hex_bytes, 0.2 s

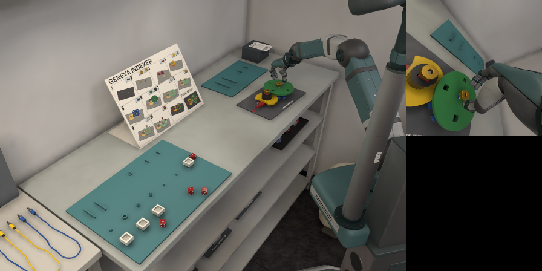R 350 870 1598, 17 97 19, -54 -7 84, 40, tips 15 20 124, 24 74 126, 6 75 126. Base. Camera 960, 0 60 80, 100 1 0

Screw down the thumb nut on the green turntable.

8257ED8BD800800800AC67FE85D7F38017CE7F38007D57FC800800800
